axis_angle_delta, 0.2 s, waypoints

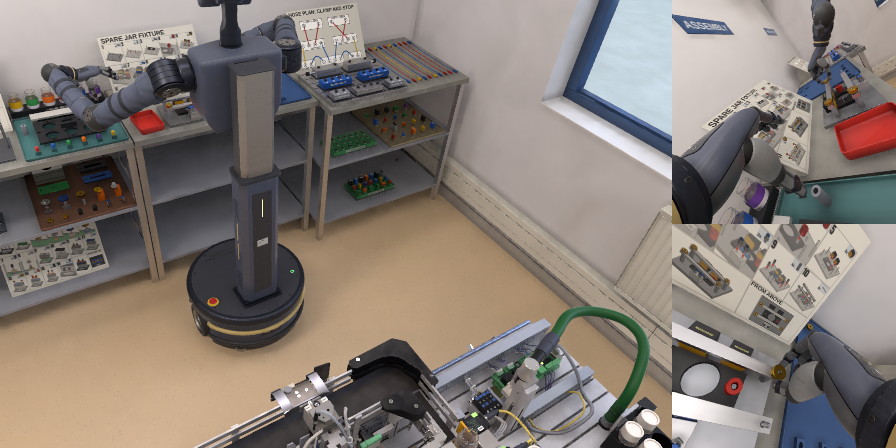R 524 -83 87, 0 -1 -100, 99 -14 0, 10, tips 14 29 124, 16 64 126, 6 45 69, -10 42 62, -22 41 56. L 582 328 143, 15 -48 -86, -25 83 -50, 96, tips 15 12 123, 21 -106 124, 4 -106 125, -13 -107 122, -28 -104 102. Base. Camera -1597 701 1247, 61 -45 -65, -53 -84 8

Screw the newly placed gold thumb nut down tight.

right position: 0.0 0.1 0.0; gripper: 1.3; thumb: 0.1 -0.4 0.0; index: -0.1 0.4 0.0; middle: 0.0 0.0 -0.1; ring: 0.0 0.0 0.0; little: 0.0 0.0 -0.1
left position: 0.0 0.0 0.0
base: 0.0 0.0 0.0
